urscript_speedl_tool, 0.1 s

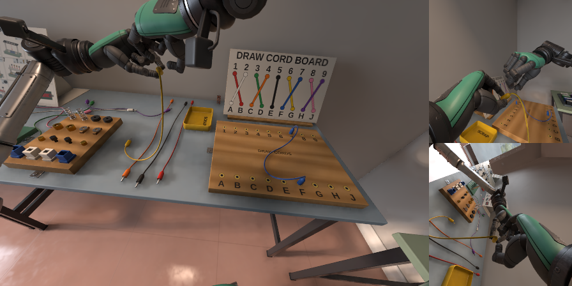R -109 96 345, -22 79 58, -94 -33 9, 13, tips 17 27 106, 17 67 108, 6 43 74, -10 40 66, -22 39 59. L -130 112 363, 86 47 -20, -49 66 -57, 1, tips 15 -35 124, 16 -57 126, 6 -45 63, -10 -43 56, -22 -41 51. Base. Camera 1163, 4 69 73, 100 -6 0

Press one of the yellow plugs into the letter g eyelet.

speedl(in_tool([0.000, 0.000, 0.000, 0.00, 0.00, 0.00]), a=5) # right
rq_move(218) # right
set_thumb([0.000, 0.000, 0.000]) # right
set_index([0.000, 0.000, 0.000]) # right
set_middle([0.000, 0.000, 0.000]) # right
set_ring([0.000, 0.000, 0.000]) # right
set_little([0.000, 0.000, 0.000]) # right
speedl(in_tool([0.000, 0.000, 0.000, 0.00, 0.00, 0.00]), a=5) # left
rq_move(255) # left
set_thumb([0.000, 0.000, 0.000]) # left
set_index([0.000, 0.000, 0.000]) # left
set_middle([0.000, 0.000, 0.000]) # left
set_ring([0.000, 0.000, 0.000]) # left
set_little([0.000, 0.000, 0.000]) # left
set_base([0.000, 0.000, 0.00])
